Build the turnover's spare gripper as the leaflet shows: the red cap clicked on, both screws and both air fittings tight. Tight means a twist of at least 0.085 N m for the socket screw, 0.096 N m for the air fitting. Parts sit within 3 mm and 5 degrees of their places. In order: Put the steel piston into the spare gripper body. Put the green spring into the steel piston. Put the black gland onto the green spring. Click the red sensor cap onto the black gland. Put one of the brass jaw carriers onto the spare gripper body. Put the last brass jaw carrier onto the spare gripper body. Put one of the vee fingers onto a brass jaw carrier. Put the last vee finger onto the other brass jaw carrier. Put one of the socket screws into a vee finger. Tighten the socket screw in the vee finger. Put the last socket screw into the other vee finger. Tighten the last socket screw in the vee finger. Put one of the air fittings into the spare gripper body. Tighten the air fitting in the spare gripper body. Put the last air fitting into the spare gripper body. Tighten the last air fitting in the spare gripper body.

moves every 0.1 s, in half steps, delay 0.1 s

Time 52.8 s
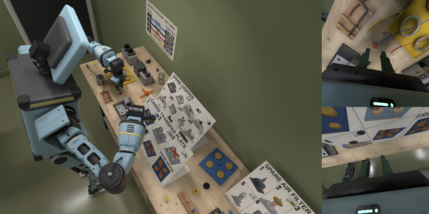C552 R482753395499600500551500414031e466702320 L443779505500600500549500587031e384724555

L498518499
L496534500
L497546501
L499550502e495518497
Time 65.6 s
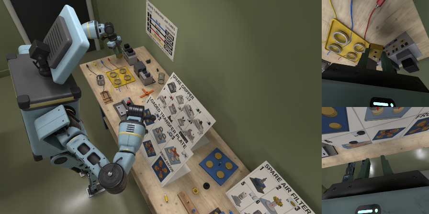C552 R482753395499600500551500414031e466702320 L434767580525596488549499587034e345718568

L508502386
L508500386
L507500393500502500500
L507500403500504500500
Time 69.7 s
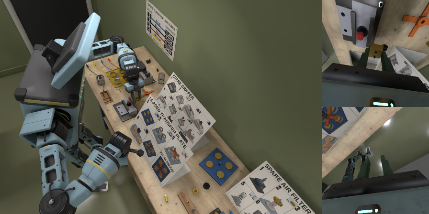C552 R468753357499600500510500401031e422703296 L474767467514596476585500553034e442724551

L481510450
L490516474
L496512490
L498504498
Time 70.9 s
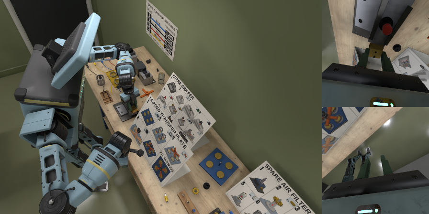C552 R468753357499600500510500401031e422703296 L471773457518596479575500566034e446728544

L500518500
L500510500
L500504500
hold
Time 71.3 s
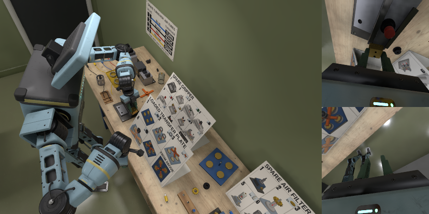C552 R468752357499600500510500401031e422703296 L471775457518596479575500566034e445730544

L500502500500500500500
hold
L498502502
L496504506498500500500
L494504512496500502500
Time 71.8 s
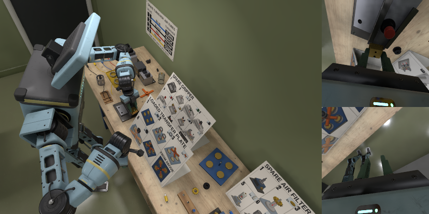C552 R468753357499600500510500401031e422703296 L471775457519596479575500566034e445730545

L496506512
L500506510500500500500
L502506506502506498500
L500506504504514496500
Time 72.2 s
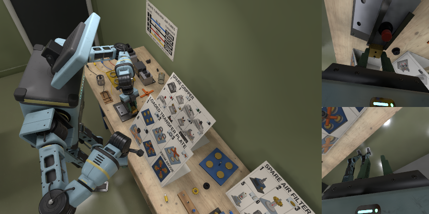C552 R468753357499600500510500401031e422703296 L470775459519596478575500566034e443730546

L498506504504520498500
L498506504502522498500
L496506506502518500500
L494506508502512502500
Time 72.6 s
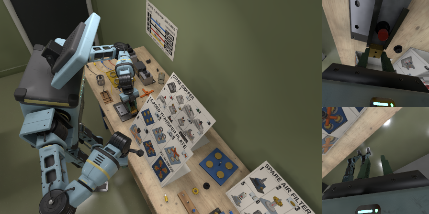C552 R468753357499600500510500401031e422703296 L469775459517596476585499553034e443729548

L496504506502506502500
L496500504502502502500
Le502490500
hold
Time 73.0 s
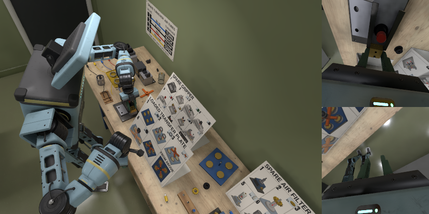C552 R468753357499600500510500401031e422703296 L469775460514596476586500551034e443729548

L500500502
hold
L500500502
L496500508
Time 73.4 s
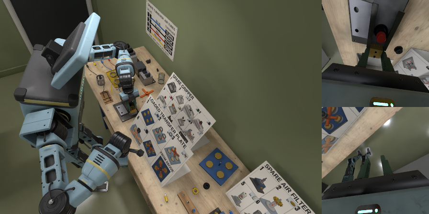C552 R468752357499600500510500401031e422702296 L469775460514596476586500551034e443728548

L490498516
L486498522
L486498522
L490498518
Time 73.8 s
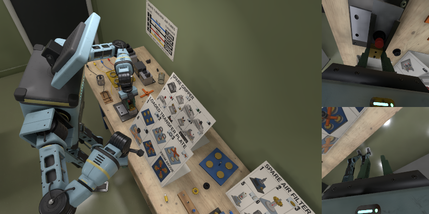C552 R468752357499600500510500401031e422703296 L466775464515596476586500551034e440727551

L492498512
hold
hold
hold
L500500500500500500511
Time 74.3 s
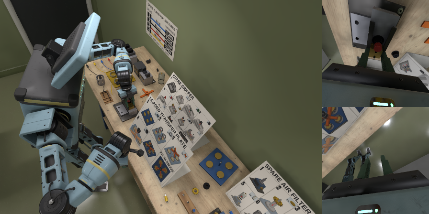C552 R468752357499600500510500401031e422702296 L465775466515596476586500551034e438727554

hold
hold
hold
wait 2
L498478504506500504500
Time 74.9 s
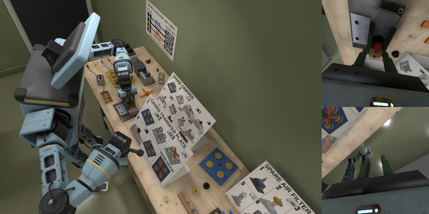C552 R468753357499600500510500401031e422702296 L465775466515596476586500551045e438727554

L496456510512506508500
L496458536516534508500
L495474566516562506500
L495492586516578504500
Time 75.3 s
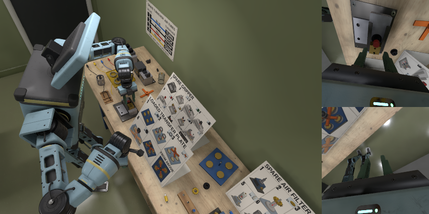C552 R468753356499600500510500401031e422702296 L465768469508598482591500541045e440722554

L497506592516586502500
L511512588516588498500
L527512580514586496500e474484524
L555512571514580494500
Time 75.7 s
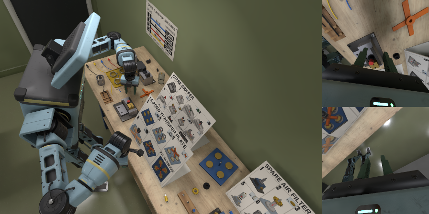C552 R468752357499600500510500401031e422703296 L466769491499600493596499472045e430717564

L589510557516574492500
L614510543516568490500
L622508533512562488500
L626506529510560486500e536492466
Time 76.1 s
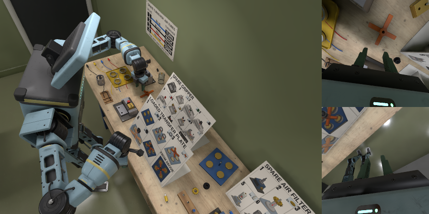C552 R468752357499600500510500401031e422703296 L482771502502600502572500431045e433717561

L626506529510558484500e534490466
L618506527508554482500
L602504521506548482500
L580502515506538482500
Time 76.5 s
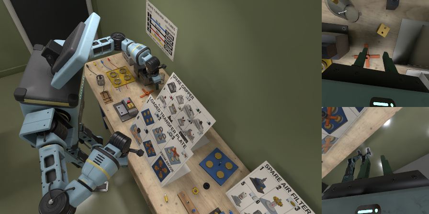C552 R468753357499600500510500401031e422702296 L511773509515599505532500405045e442716553

L558502511504528480500
L538502506502516484500
L518500502500506492500
hold
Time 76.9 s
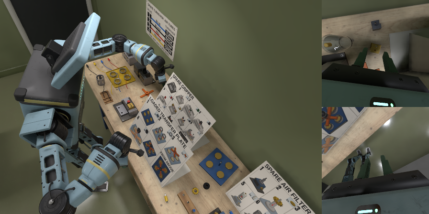C552 R468752357499600500510500401031e422702296 L522773512527596504515500401045e443716551

hold
hold
hold
L498520498
L496542496
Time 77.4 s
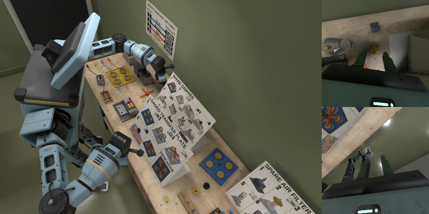C552 R468752357499600500510500401031e422702296 L523773511527596504514500401045e443716551

L496556496500498500500
L500556498
L500546500
L500528500
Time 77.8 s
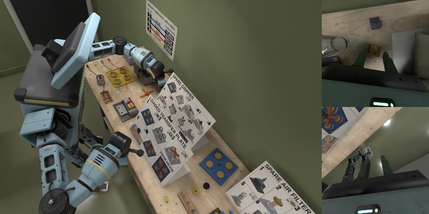C552 R468753357499600500510500401031e422703296 L522786511527596504515500401045e442723550

L500512500e502498498
hold
hold
hold
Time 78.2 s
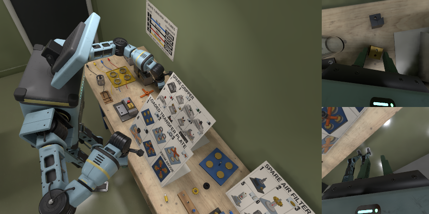C552 R468752357499600500510500401031e422702296 L522788511527596504515500401045e443722550

L500500500500502500500
L500502498500504500500
hold
hold
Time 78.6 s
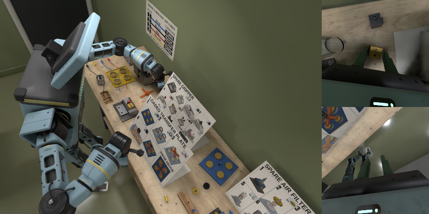C552 R468753357499600500510500401031e422702296 L522788511527596504514500401045e443723550

hold
L500500500500500500460
L500500500500500500460
L500500500500500500460
L500500500500500500490
